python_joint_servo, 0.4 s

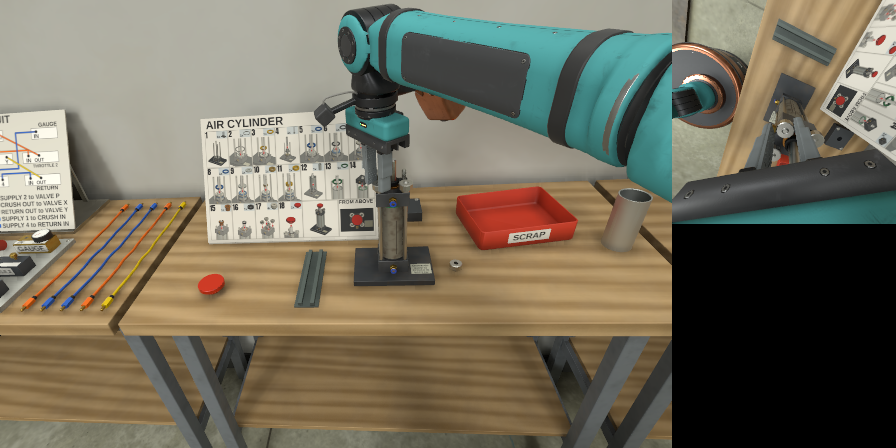R joints -19 -6 94 0 92 87, 561 169 225, 1 0 -100, 93 37 1, 28. Base. Camera -18 317 539, 83 -10 -56, -17 -98 -9
arm.servo_j([-0.327, -0.112, 1.647, -0.001, 1.598, 1.517])
arm.gripper.move(0.028)
base.move(0.000, 0.000, 0.000)

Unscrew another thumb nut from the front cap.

arm.servo_j([-0.327, -0.105, 1.640, -0.005, 1.603, 2.210])
arm.gripper.move(0.025)
